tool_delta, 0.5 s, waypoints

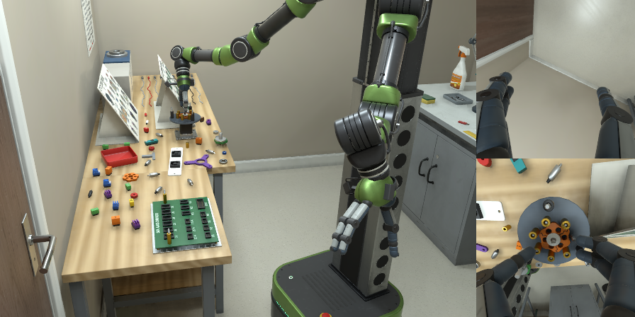R -237 717 2022, 0 100 0, -20 0 98, 58, tips 0 -38 136, 12 37 137, -12 37 137. L 263 564 764, -15 88 -46, 87 33 35, 126, tips 0 75 145, 12 -74 147, -12 -74 147. Base. Camera 1654, 0 43 90, 100 -1 0

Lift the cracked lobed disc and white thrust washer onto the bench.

R501499504500500499499t500500500i500500500m500500500
